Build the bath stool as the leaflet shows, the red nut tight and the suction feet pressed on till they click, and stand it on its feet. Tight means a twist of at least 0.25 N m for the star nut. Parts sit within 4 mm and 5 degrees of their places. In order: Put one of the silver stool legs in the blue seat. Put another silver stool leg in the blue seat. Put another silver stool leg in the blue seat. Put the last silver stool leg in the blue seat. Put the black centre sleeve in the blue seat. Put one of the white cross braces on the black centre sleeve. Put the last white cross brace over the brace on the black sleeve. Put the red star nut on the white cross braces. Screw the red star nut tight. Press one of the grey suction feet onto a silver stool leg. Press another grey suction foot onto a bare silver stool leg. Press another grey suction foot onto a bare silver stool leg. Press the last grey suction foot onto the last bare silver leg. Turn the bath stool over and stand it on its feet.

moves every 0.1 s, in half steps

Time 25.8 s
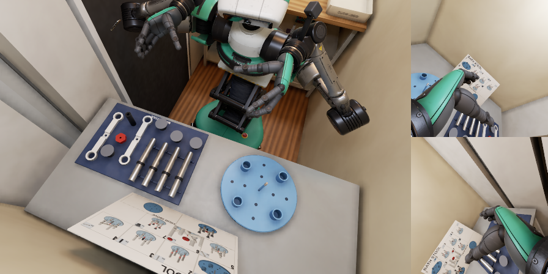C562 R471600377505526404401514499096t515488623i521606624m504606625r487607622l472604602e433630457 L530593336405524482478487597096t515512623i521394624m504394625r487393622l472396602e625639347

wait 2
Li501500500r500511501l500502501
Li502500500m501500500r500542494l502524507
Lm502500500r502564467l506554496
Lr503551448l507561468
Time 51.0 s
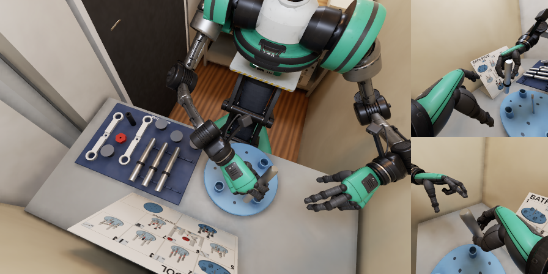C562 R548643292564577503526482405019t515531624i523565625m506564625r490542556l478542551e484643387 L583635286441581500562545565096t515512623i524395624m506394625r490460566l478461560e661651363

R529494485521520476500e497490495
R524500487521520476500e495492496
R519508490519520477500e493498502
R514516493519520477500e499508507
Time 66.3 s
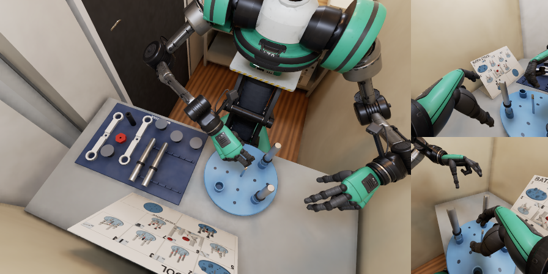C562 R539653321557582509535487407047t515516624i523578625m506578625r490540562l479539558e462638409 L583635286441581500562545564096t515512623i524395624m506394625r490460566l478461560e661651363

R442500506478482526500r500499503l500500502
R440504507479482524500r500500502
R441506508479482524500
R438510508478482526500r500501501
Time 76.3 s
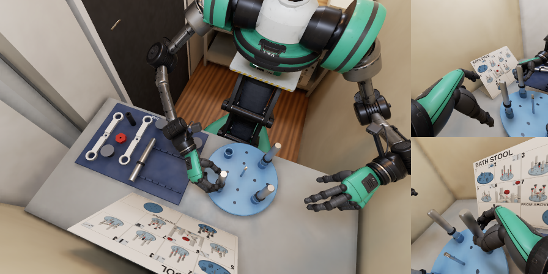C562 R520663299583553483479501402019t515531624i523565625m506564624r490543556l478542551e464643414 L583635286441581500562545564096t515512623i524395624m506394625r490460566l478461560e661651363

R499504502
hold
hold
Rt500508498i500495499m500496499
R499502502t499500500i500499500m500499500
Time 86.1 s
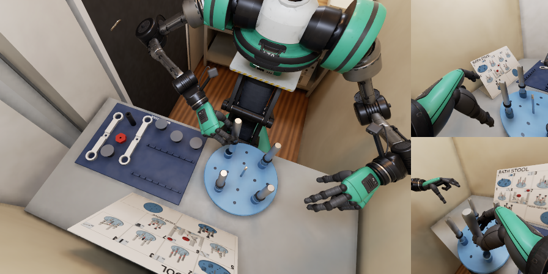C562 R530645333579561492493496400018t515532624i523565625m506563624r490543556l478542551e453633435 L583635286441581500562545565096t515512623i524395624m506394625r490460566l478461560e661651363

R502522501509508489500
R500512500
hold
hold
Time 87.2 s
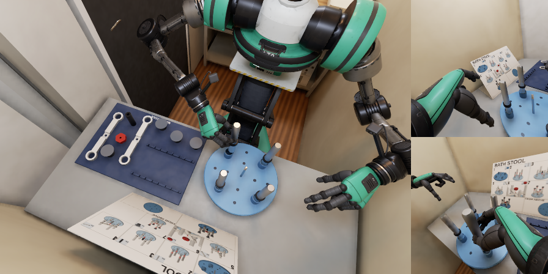C562 R529650333577563492490500401018t515532624i523565625m506563624r490543556l478542551e454634435 L583635286441581500562545564096t515512623i524395624m506394625r490460566l478461560e661651363

R499536502
R500540500
R500540500
R500536500
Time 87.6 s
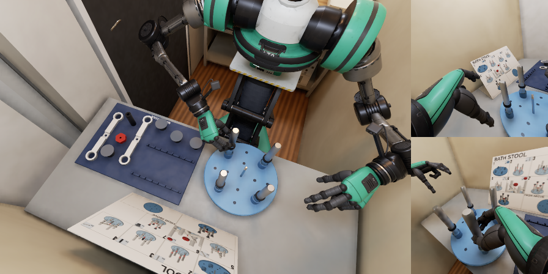C562 R529659333575565492490500401018t515532624i523565625m506563624r490543556l478542551e455636436 L583635286441581500562545565096t515512623i524395624m506394625r490460566l478461560e661651363

R500530500
R500520500
R500510500
hold
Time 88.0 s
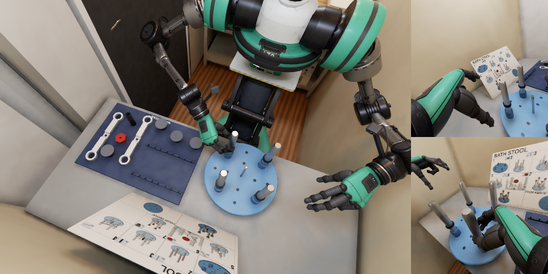C562 R529663333575565492490500401018t516531624i523565625m506563624r490543556l478542551e456637437 L583635286441581500562545564096t515512623i524395624m506394625r490460566l478461560e661651363

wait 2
R499504502t500509497i499494498m500497499
Rt499500500i500500501m500500501
R497502500t500499500i500501500m500501500
R494498500t500499500i500501500m500502500
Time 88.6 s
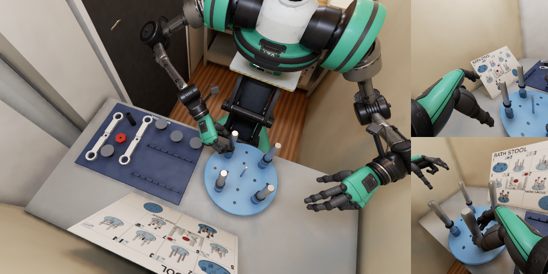C562 R529663333575565492490500401021t516530624i524567626m506564625r490543556l478542551e456637437 L583635286441581500562545565096t515512623i524395624m506394625r490460566l478461560e661651363

R480486502t500498500i500502500m500503500
R466476503t500498500i500503500m500503500
R459470505t500491500i500508500m500509500r500499504l500499503
R459470505t500487500i500511499m500512500r500499503
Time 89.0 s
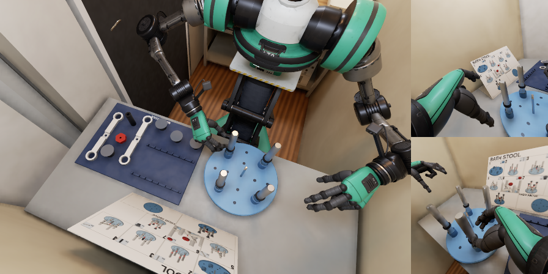C562 R522658334575565492489500401032t516524624i524572626m506571625r490542558l478541552e453633439 L583635286441581500562545564096t515512623i524395624m506394625r490460566l478461560e661651363

R473480504i500508500r500498507l501498506
Rt499494500r500499504l501499503
Rl500500502
Rr500500502l500500502
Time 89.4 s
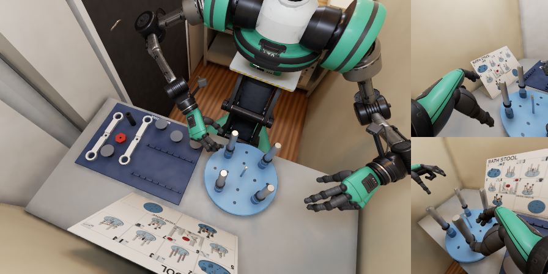C562 R519657334575565492490500401048t515516624i524579626m506578625r490541562l478540556e452630441 L583635286441581500562545565096t515512623i524395624m506394625r490460566l478461560e661651363

Rr500500502
R499500502r500500502
R489510504507502504500r500500502l500500502
R464528509521510512500e490480502
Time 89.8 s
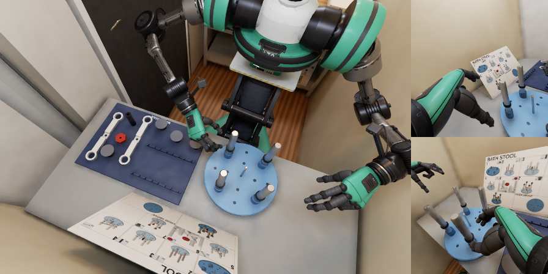C562 R518658335574567494488504401048t515516624i524579626m506578625r490541565l478540559e452630441 L583635286441581500562545564096t515512623i524395624m506394625r490460566l478461560e661651363

R428548518535520524500e484462507
R385560531547534534500l501499501e480450514
R343560543553552542500e481442523
R306548556555572549500e484440528
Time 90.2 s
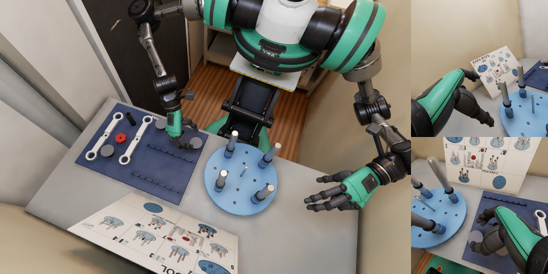C562 R490671343554584501455530416048t515516624i524579626m506578625r490541566l479539560e448620444 L583635286441581500562545565096t515512623i524395624m506394625r490460566l478461560e661651363

R282522570550588555500e487436531
R277492581538594558500e493440533
R293466587525592558500e499450533
R327454587514584551500e501458530
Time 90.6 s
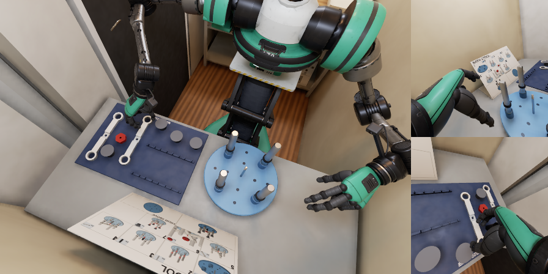C562 R443669361517599500405516472048t515516624i524579626m506578625r490541566l479539560e446607452 L583635286441581499562545564096t515512623i524395624m506394625r490460566l478461560e661651363

R374454575508566541500
R425466549504540527500
R468484520501518514500
R492496504
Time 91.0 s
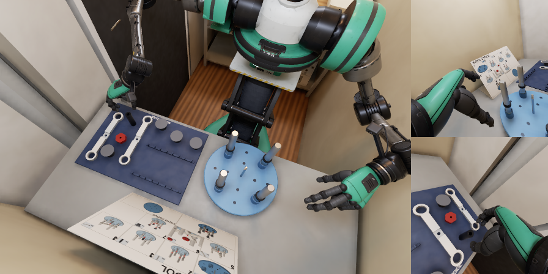C562 R429663370500600499400500498048t515516624i524579626m506578625r490541566l479539560e447602456 L583635286441581500562545564096t515512623i524395624m506394625r490460566l478461560e661651363

R500500500502500501500
hold
hold
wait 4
R497516500t500501500i500499500
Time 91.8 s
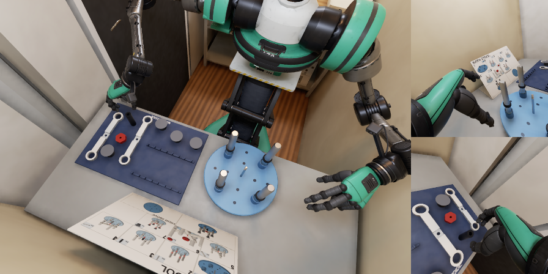C562 R429664370500600500400500498048t515516624i524579626m506578625r490541566l479539560e447603455 L583635286441581500562545564096t515512623i524395624m506394625r490460566l478461560e661651363

R494532500m500499501
R494540500
R497540500m500499500
R500536500
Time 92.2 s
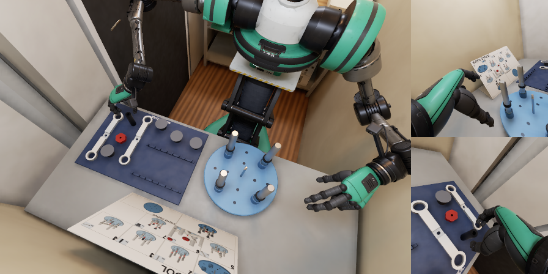C562 R428671370500600500400500498046t515516624i524578626m506578626r490541566l479539560e447605454 L583635286441581500562545564096t515512623i524395624m506394625r490460566l478461560e661651363

R500530500
R500518500
hold
hold
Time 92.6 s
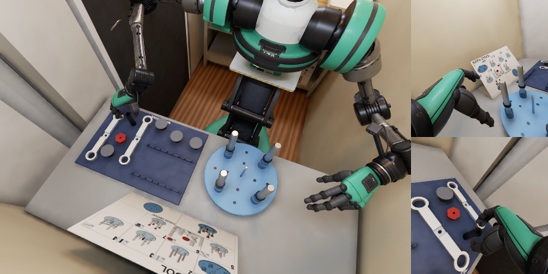C562 R428675370500600500400500498046t515516624i524578626m506577625r490541566l479539560e447606454 L583635286441581500562545564096t515512623i524395624m506394625r490460566l478461560e661651363

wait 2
Rt500503500i500497500m500498500
Rt500508500i500491500m500492500
Rt500512500i500487500m500488500
Rt500511500i500487500m500488500
Rt500511500i500493500m500489500
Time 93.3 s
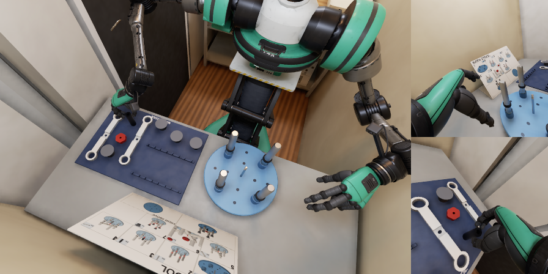C562 R428675370500600500400500498024t515527624i524565626m506566625r490541566l479539560e447606454 L583635286441581500562545564096t515512623i524395624m506394625r490460566l478461560e661651363

Rt500504500i500493500m500495500
Rt500499500i500497500
Rt501505498i499495498m500498498l500501499
Rt501513495i499494497m500495497r500500497l500500497
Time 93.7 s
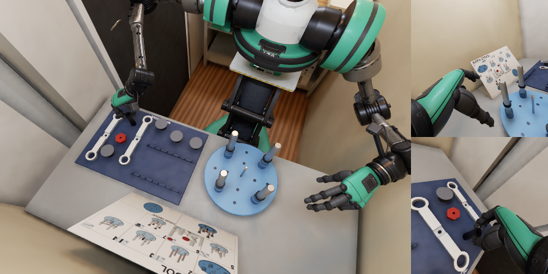C562 R428675370500600500400500498018t515528625i524561626m506562625r490541566l479539560e447606454 L583635286441581500562545564096t515512623i524395624m506394625r490460566l478461560e661651363

Rt501513496i499495498m500496498l501500497
R500496500t501512497i499494499m500496499r500500497l501500497
R502478501i499493498r500500497l501501497
R502456501m500495498
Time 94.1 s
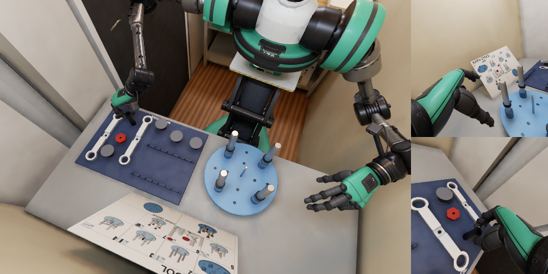C562 R428674370500600500400500498016t515531624i524561626m506562625r490541562l479539556e447605454 L583635286441581500562545565096t515512623i524395624m506394625r490460566l478461560e661651363

R500442500499496502500r500500497l500500498
R503434497497492500500i499494498r500501497l500500498
R513424490493482499500
R525418479490472499500r500501497l500501498
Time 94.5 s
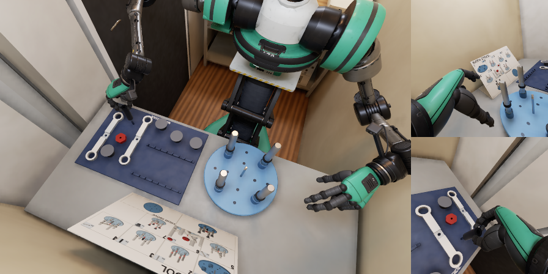C562 R429660369500600497400500491015t515531624i524561625m506562625r490541558l479540553e448600458 L583635286441581500562545564096t515512623i524395624m506394625r490460566l478461560e661651363

R544428466490466499500
R561444455490462499500
R575460445490462502500r499501499l500501499
R584468440492464504500
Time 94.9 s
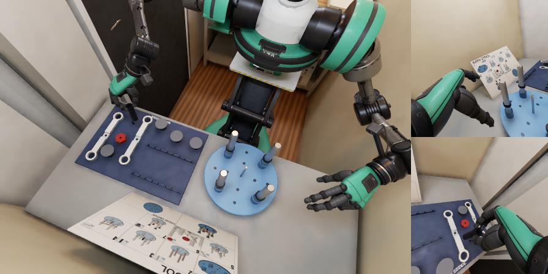C562 R441647359501599490406497465015t515531624i524561625m506562625r490542557l478541552e448599458 L583635286441581500562545564096t515512623i524395624m506394625r490460566l478461560e661651363

R590476440493466502500r500501499l500501499
R593478440494468500500r500501499e488530443
R595482444496468502500t502511497e493532431
R596482445496468505500e496536424
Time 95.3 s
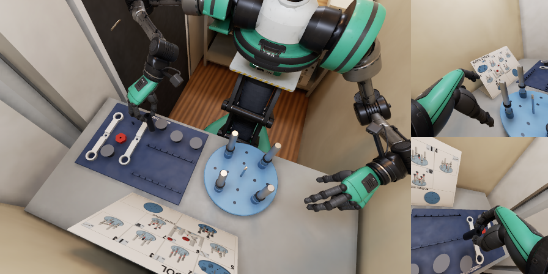C562 R461642346502599487418494443015t515531624i524561625m506561625r490543556l478542551e445606445 L583635286441581499562545564096t515512623i524395624m506394625r490460566l478461560e661651363

R598486446497470503500e502538418
R599484448499472504500e506534409
R599484450499472504500
R600484453500472503500
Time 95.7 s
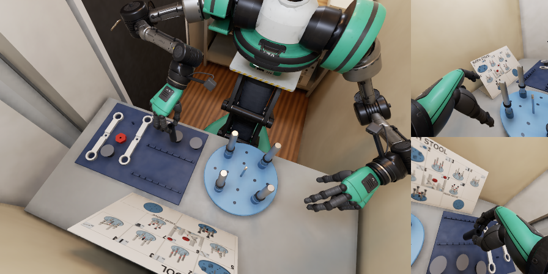C562 R482639335501599486432491427015t515530624i524561625m506561625r490543556l478542551e446614426 L583635286441581500562545565096t515512623i524395624m506394625r490460566l478461560e661651363

R600482453500472503500
R601482454500472503500
R601482457500470503500e538506412
R603482459502470504500e541496414
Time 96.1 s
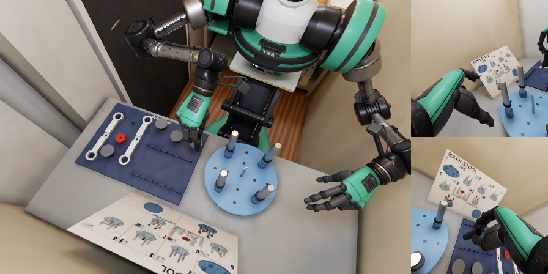C562 R503636325502599488450490414015t515531624i524561625m506561625r490543556l478542551e453617406 L583635286441581500562545565096t515512623i524395624m506394625r490460566l478461560e661651363

R604482460502470504500t501512497i498493498e545492415
R605484463502470504500t501514496i498492498m500494498e553490419
R606488464505468504500t502515495i498491497e556490424
R605492466507468504500t502516495m500493498
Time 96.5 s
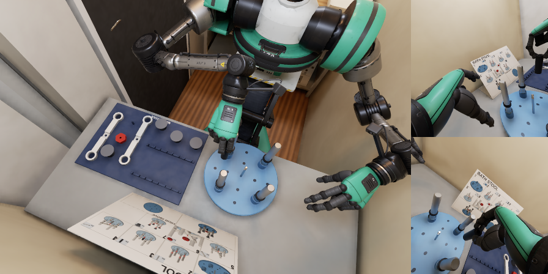C562 R526632316501600491471491405015t515531624i524561626m506561625r490543556l478542551e464615388 L583635286441581500562545564096t515512623i524395624m506394625r490460566l478461560e661651363

R597510469510466503500
R583526476510468503500
R551540486510478501500
R519542496506488500500
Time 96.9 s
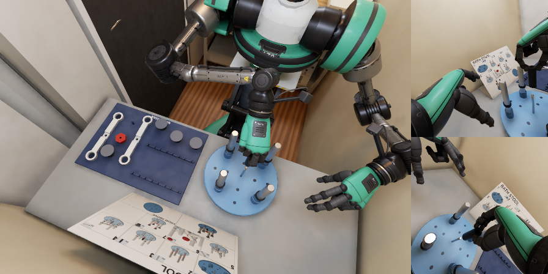C562 R543637311499600499492499400015t515531624i524561626m507561625r490543556l478542551e475615378 L583635285441581500562545565096t515512623i524395624m506394625r490460566l478461560e661651363

R500528500
Rt501510497i499493498m499495498
hold
hold
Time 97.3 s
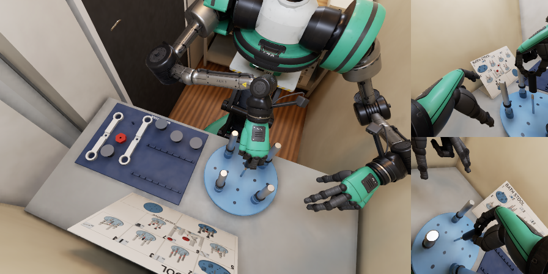C562 R543641311499600500494500400015t515531624i524561626m506561625r490543556l478542551e474617379 L583635286441581500562545564096t515512623i524395624m506394625r490460566l478461560e661651363

hold
R500500500
hold
hold
R498510499501500498500
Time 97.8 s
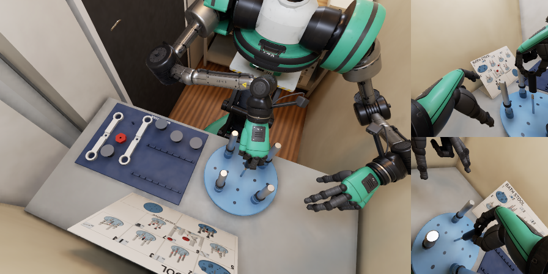C562 R543641311500600500494500400015t515531624i524561626m506561625r490543556l478542551e474617379 L583635286441581500562545564096t515512623i524395624m506394625r490460566l478461560e661651363

R498522496
R497526497501500498500
R498522499
R500520500
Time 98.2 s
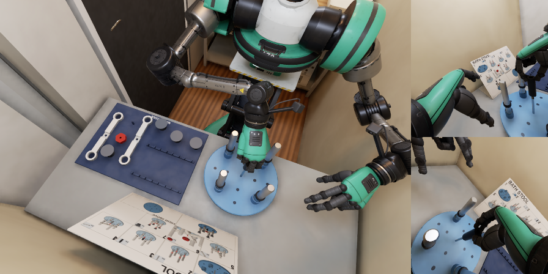C562 R543646310501600500494501400015t515531624i524561626m506561625r490543556l478542551e474619380 L583635286441581500562545565096t515512623i524395624m506394625r490460566l478461560e661651363

R502524501
R500536503e495510509
R499548502e495514512
R500556500e497520513
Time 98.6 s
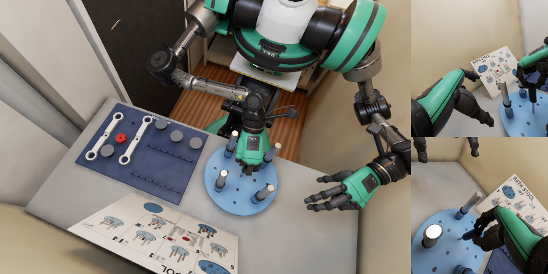C562 R543655311501600501494501400015t515531624i524560626m506561625r490543556l478542551e473622382 L583635286441581500562545564096t515512623i524395624m506394625r490460566l478461560e661651363

R500562500
R500562500
R500562500
R500554500
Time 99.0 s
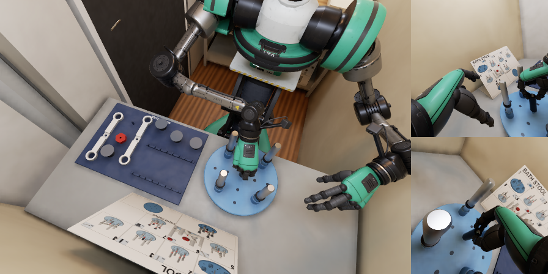C562 R543668311501600501494501400015t515530624i524560626m506561625r490543556l478542551e474627384 L583635286441581500562545565096t515512623i524395624m506394625r490460566l478461560e661651363

R500542500
R500526500
R500512500
Rt501513497i498494498
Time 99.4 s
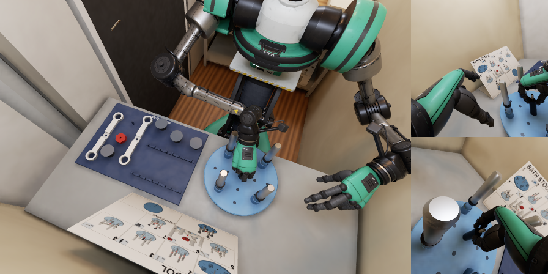C562 R543672311501600500494500400015t515530624i524560625m506560625r490543556l478542551e474630385 L583635286441581499562545564096t515512623i524395624m506394625r490460566l478461560e661651363

Rt501514496i498493497
Rt502516495i498492497m501495497
Rt502517495
Rt501513496i499494498m500496498
Rt500504499i499498499m499498500
R498502499t500499500i500501500m499500500
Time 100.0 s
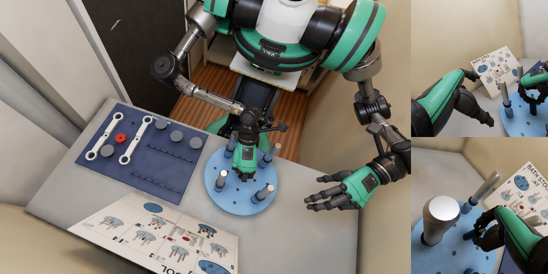C562 R543672311501600500494500400016t515530624i524560625m506561624r490543556l478542551e474630386 L583635286441581500562545564096t515512623i524395624m506394625r490460566l478461560e661651363

R498500499t500498500i500501500m500501500
R500496500t500498500i500502500m500502500
R500474500t500498500i500503500m500503500
R500450500t500495500i500508500m500507501r500499501l500499501e493476489
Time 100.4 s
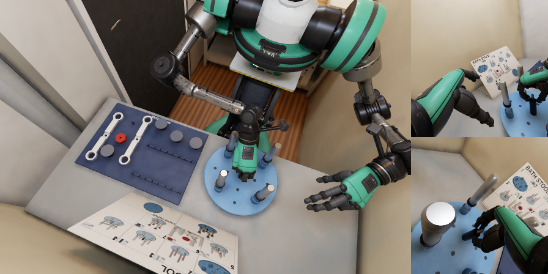C562 R543669310501600500494500400021t515527624i524563625m506563624r490543556l478542551e474629385 L583635286441581500562545565096t515512623i524395624m506394625r490460566l478461560e661651363

R500428500t500490500i500513500m500512501r500499502
R499414502500498500500t500490500i500513500m501512500r500499505l501498505
R492404504496492499500m501509500r500499504l501499504
R481402507493484499500r500499507l500500504
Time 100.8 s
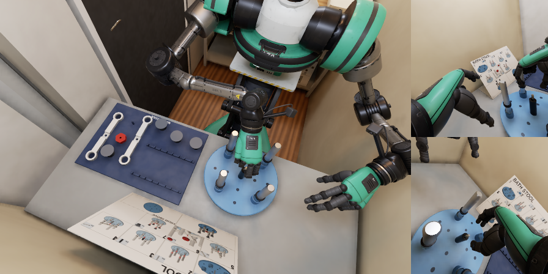C562 R542651311501600498498498400045t514517624i524577625m506577625r490541560l478540555e472623383 L583635285441581500562545564096t515512623i524395624m506394625r490460566l478461560e661651363

R453416515491476498500l500499504
R425436523491470498500r500499505l501499504e427474564
R405466529492466501500r500500502e420480589
R398492534492466501500r500500501
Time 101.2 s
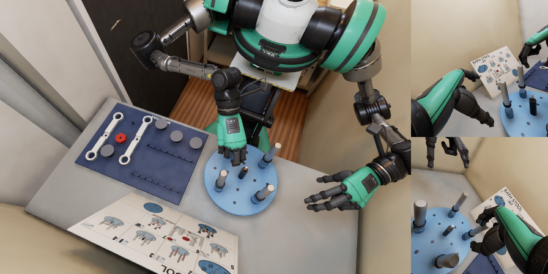C562 R525639316502600492520491402046t515516624i524578625m507577625r490540566l479539559e459617395 L583635286441581500562545564096t515512623i524395624m506394625r490460566l478461560e661651363

R397514539494466500500
R398524540496468502500
R400530538499470502500
R402534538500472503500
